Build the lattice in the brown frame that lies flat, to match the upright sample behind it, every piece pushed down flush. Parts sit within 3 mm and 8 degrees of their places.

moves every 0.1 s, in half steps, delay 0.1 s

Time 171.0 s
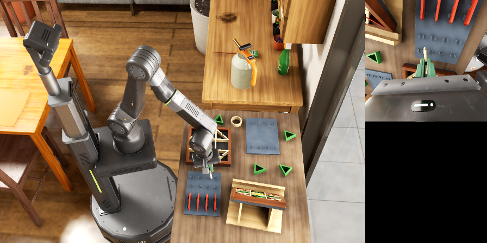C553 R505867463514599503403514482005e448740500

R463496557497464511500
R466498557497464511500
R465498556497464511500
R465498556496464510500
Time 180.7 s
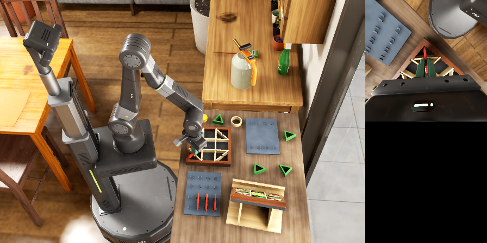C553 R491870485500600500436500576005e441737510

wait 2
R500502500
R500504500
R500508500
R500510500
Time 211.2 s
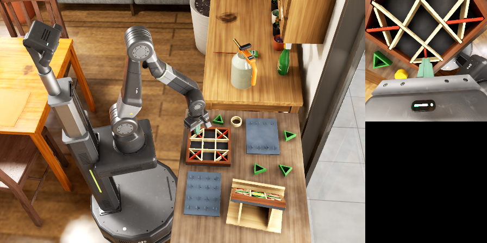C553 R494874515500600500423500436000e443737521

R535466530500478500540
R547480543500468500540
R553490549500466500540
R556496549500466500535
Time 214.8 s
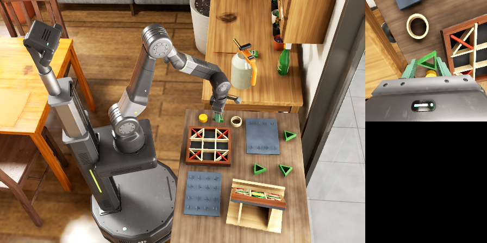C553 R521871537500600501465500406052e458745531

R498486460499538501500
R498490460499536501500
R499494462499536499500
R499498462499538499500
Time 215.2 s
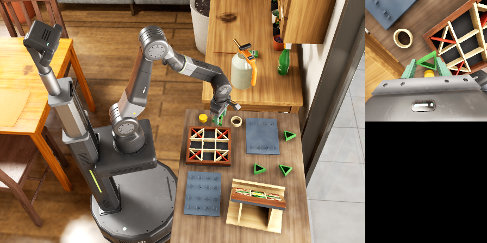C553 R521867527499600500438500422052e456743526

R499500462500538500500
R499500462500538500500
R498498460500538500500
R498498460500536500500
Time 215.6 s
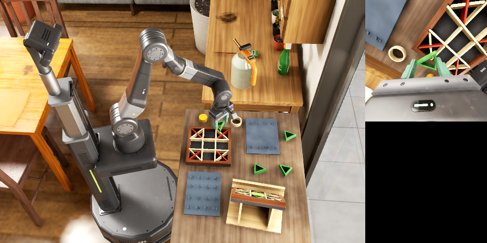C553 R522867519500600500418500443052e457743523

R497498462500536500500
R498500460499538499500
R499500459499538499500
R499498459500536500500
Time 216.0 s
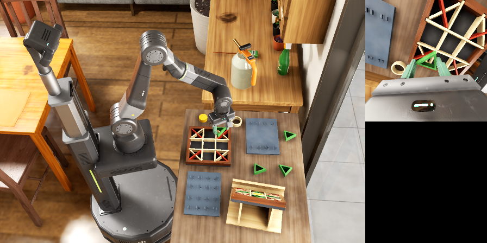C553 R522867510500600500405500468052e457743519

R499498459500536500500
R499500462499538501500
R499504465499536501500
R499506470499530499500
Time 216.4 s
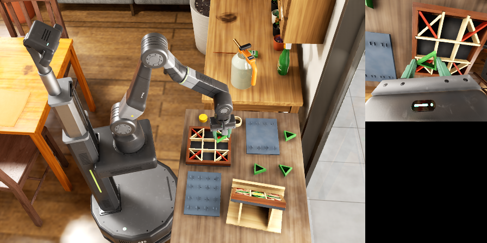C553 R522867501499600500400499495052e459743516

R499506479499522499500
R497508489
R499510496500502500500
R497510500
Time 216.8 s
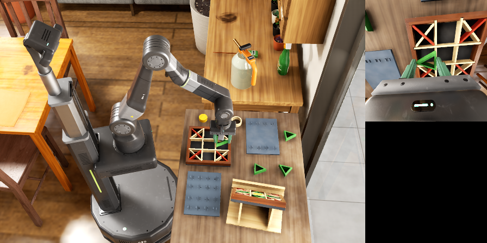C553 R522869498500600500400500508052e460744514

R497506500
hold
hold
hold
hold
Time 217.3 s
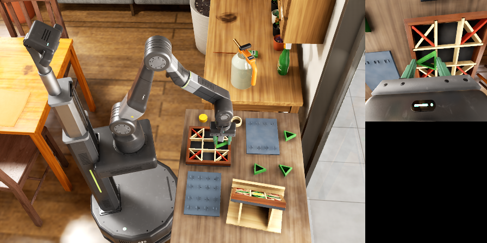C553 R522870497500600500400500508052e461744514

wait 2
R500502500500502500500
R501504501
R501506501
R500508500
R499512499
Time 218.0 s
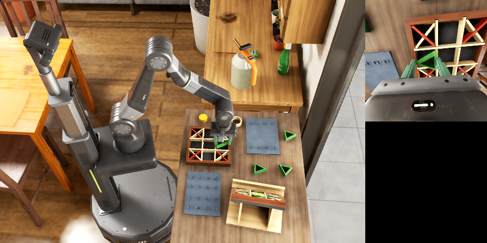C553 R523871497500600500400500509052e462745514

R499512499
R500510500
hold
hold
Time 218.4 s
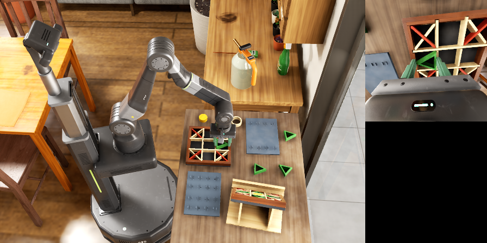C553 R522874497499600500400499509052e463746514

hold
hold
R500500500501500499514
R500500500501500499510
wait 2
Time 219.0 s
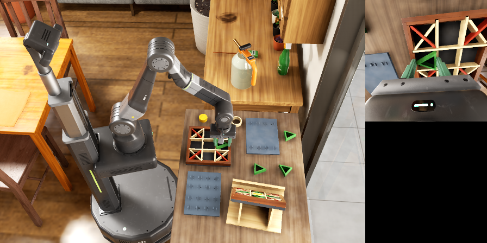C553 R522874497500600501400500509052e464746514

hold
hold
R499492501
R499480501
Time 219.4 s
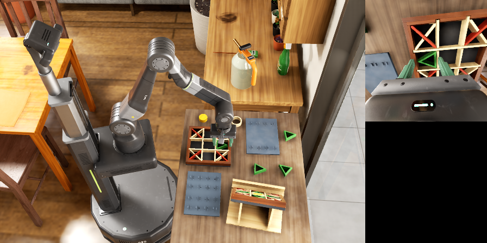C553 R523874497500600501400500509062e463746514

R497478500500500500476
R497488500
R497496500
hold
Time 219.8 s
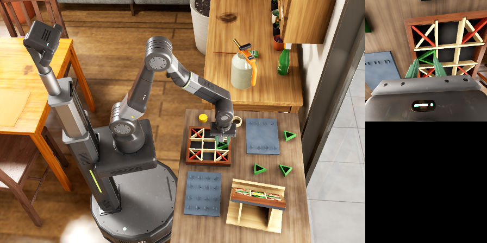C553 R522871497500600501400500509038e461745514

R499504501
R499512501
R497518500
R497518500
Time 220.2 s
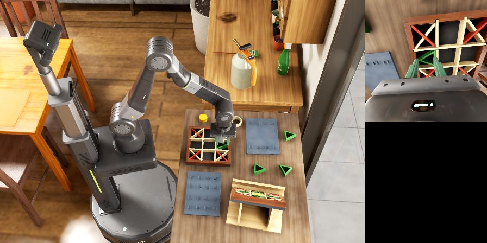C553 R522873497500600501400500509038e463746514

R497512500
hold
R497504500
hold
hold
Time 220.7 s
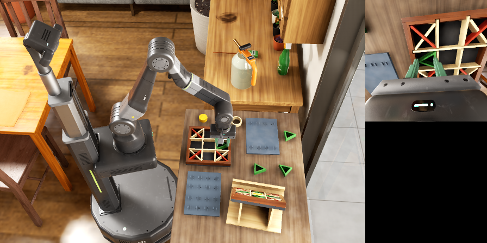C553 R522874497500600500400500509038e464746514

R511482495500504500500
R527462488500508500528
R554462473500516500500
R579478461500524500500
R593494455500528500500
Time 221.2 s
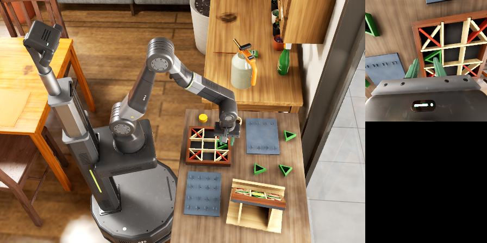C553 R529869494500600500401500516038e464746513

R594500457500528500500
R591500457500528500500
R591498457500528500500
R593498455499528499500
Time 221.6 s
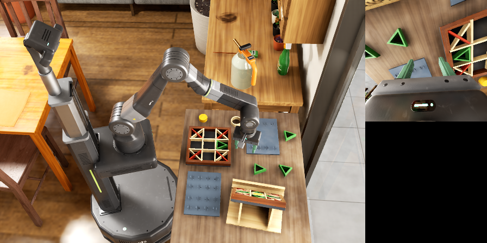C553 R549868485500600501407499536066e478755508

R593500455499528499500
R590502452499528499500
R589506451499528499500
R584508455499528499500
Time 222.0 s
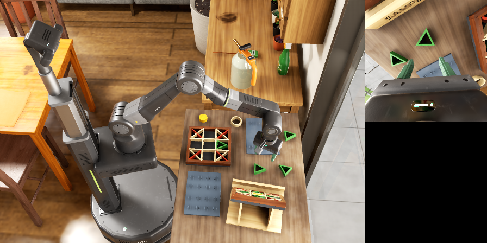C553 R572868474499600500418499557066e495773501

R579512461500524497500
R556518474500516497500
R530522488500508500500
R511512497500504500500
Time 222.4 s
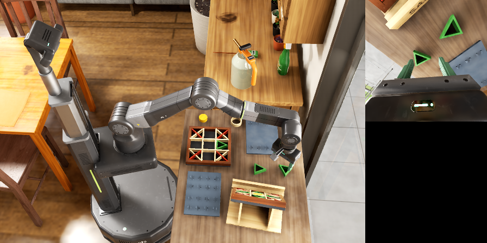C553 R586872466500600500427500569066e503786498

hold
hold
hold
R499510501
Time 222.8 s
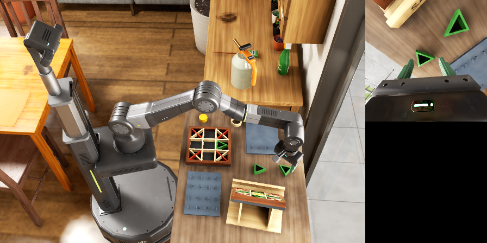C553 R588873466500600501429499570066e505789498

R500522503
R500526503
R500520503499500499460
R499512501499500499460
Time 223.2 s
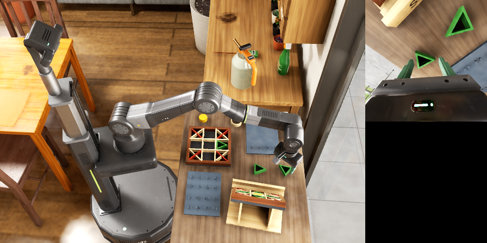C553 R589878466500600500429499570066e506791498

R497506500500500500460
hold
R497498503500500500460
R497498503500500500490
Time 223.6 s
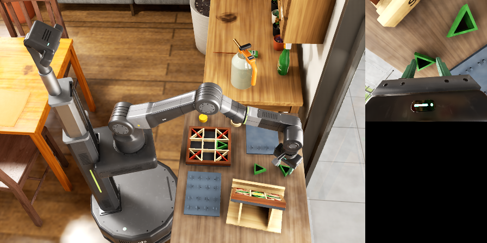C553 R588880466500600500429500570052e506791497

R499498501500500500490
R499498501500500500490
hold
hold
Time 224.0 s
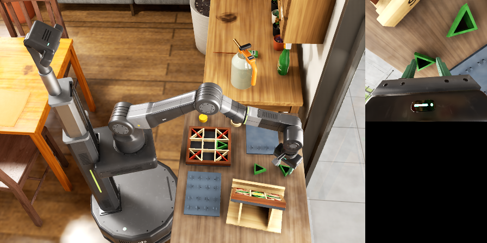C553 R588880466500600500429499570052e506791497

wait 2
R494468503
R484440507499498499500
R453436520499490499500
R420454532500484500500
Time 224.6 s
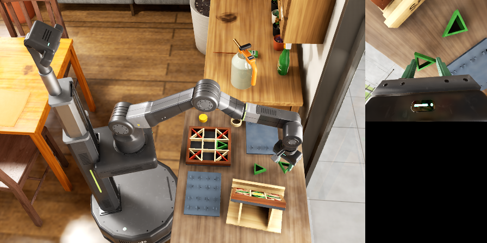C553 R584871468500600500427500568052e501782499

R402470536500480500500
R395486537501480501500
R395496537501480501500
R395498537501478501500
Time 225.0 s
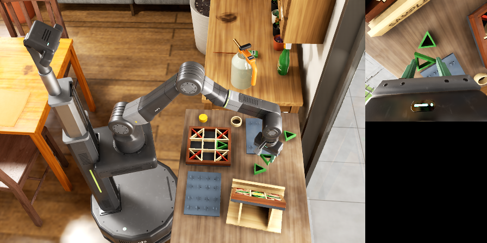C553 R565867475501600500418500558052e490767502

R395498537499478501500
R396496539499478501500
R399496539500478500500
R397498538501480501500
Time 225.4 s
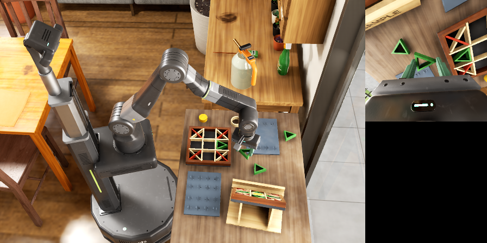C553 R543867482500600500410500543052e475753507

R395500537501480501500
R393500539500478500500
R393498539500478500500
R395498537500478503500
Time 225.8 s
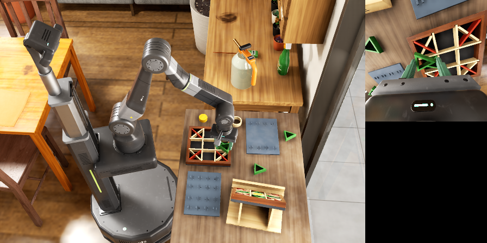C553 R520867490501600500404501528052e460744511

R395498537500480503500
R397500538500480500500
R416504531500484500500
R442508520501488501500
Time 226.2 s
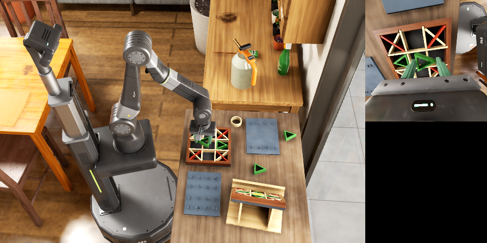C553 R498867498501600500401501513052e443737514

R470512509
R490512504
R499510501
R499506501
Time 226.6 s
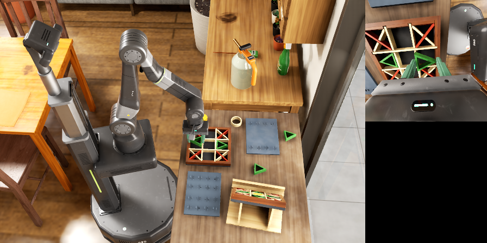C553 R492870500500600500400500509052e440736515

hold
hold
R500500500
hold
hold
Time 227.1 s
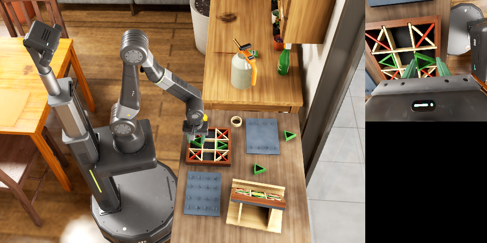C553 R492870500500600500400500510052e440736515

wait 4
R497502500
R496506501500498500500
R497510500
R500512500
R500512500
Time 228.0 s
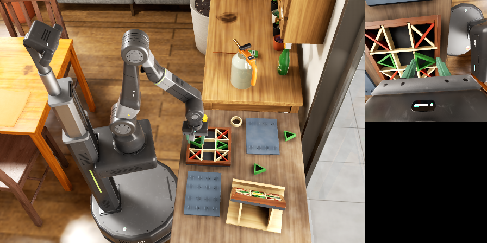C553 R492871500500600500400500509052e442737515

R497512500
hold
hold
hold
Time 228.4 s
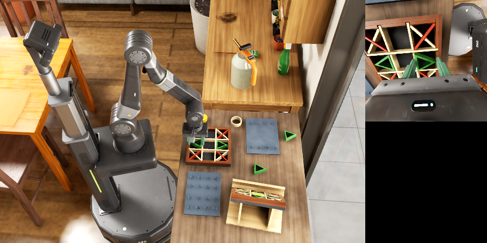C553 R492874500500600500400500509052e444738515

hold
hold
R499500501500500500515
R499500501500500500510
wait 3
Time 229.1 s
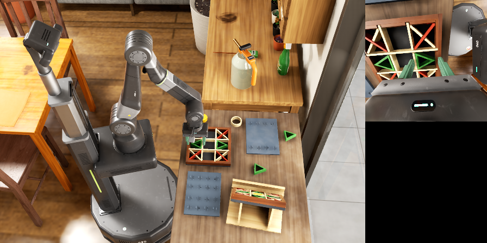C553 R492874500500600500400500509062e444738515

hold
R500494500
R499482501
R497480500500500500476
hold
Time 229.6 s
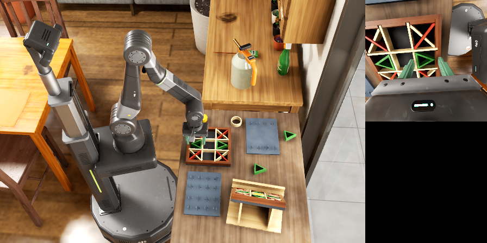C553 R492872500500600501400500509062e442737515

R500498500
hold
R500504500
R497512500
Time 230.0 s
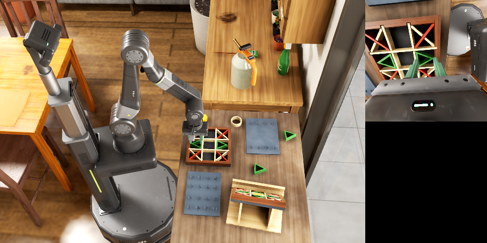C553 R492871500500600501400500509038e441737515

R497518500
R499518501
R501512501
hold
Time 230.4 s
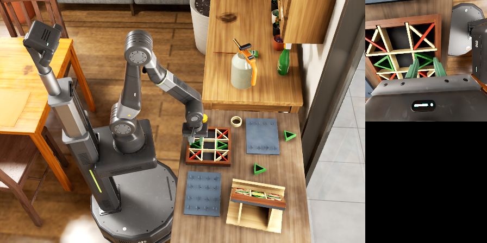C553 R492874500500600500400500509038e445738515

R499506501
hold
hold
R513484502500496500500
R532464502500490500528
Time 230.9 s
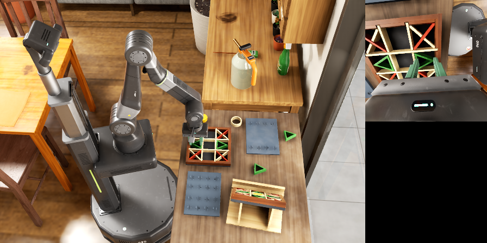C553 R493873500500600500400500508038e444738515

R565464504500480500500
R592478506500472500500
R603492506500468500500
R603496506500468500500
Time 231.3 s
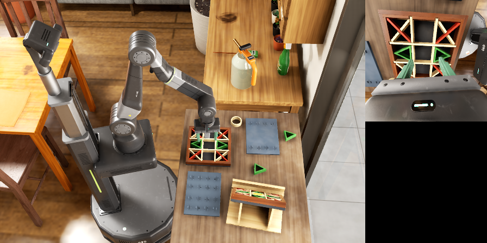C553 R508868501500600500400500492066e447739516

R600498506500468500500
R600500506501468499500
R602502505501466499500
R603500504499466499500
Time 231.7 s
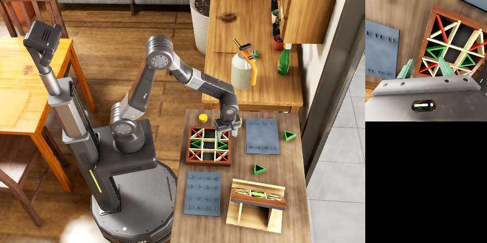C553 R530868503499600501405500468066e462745516

R603498506499468499500
R602496511501468499500
R602498511501468499500
R602498508499468499500
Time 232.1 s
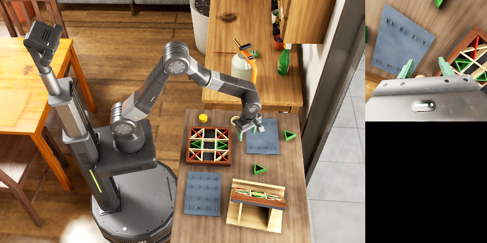C553 R556868505499600500418500443066e480757518

R603498506499466499500
R602498508501466499500
R600498506501468499500
R600500506501468499500
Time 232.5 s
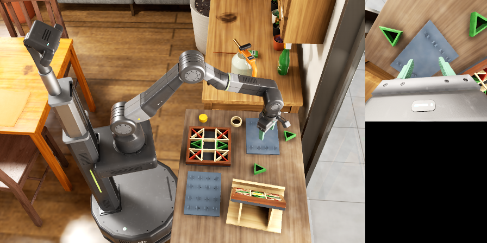C553 R578868506499600500435500424066e495771519

R596506505499470499500
R586514506499472499500
R561520505500480497500
R534522504501490499500
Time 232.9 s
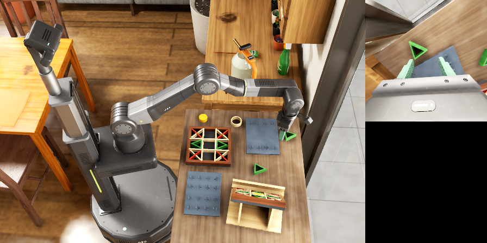C553 R597871508499600500451499413066e507790520

R513512502501496499500
hold
hold
hold
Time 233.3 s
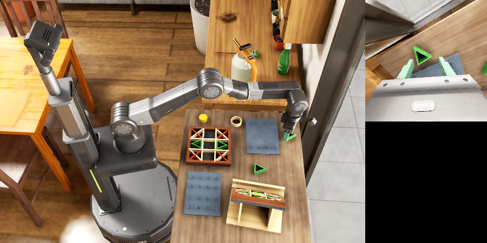C553 R598873508499600501453500412066e509793519

R501498501499510499500
R503500503499520499500
R504500504500528500500
R504500504500534500500
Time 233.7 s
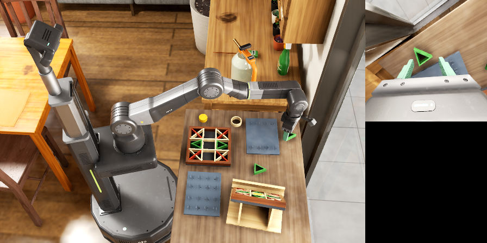C553 R599873508500600500442500419066e509794520

R503498503500536500500
R503496503500534500500
R503498503500534500500
R504498504500536500500
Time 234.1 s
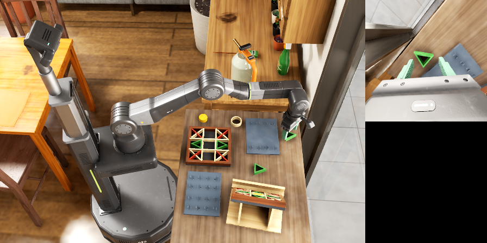C553 R601873509500600500423500437066e510796520

R504498504500536500500
R504498504500536500500
R504498504500534500500
R503498503500534500500
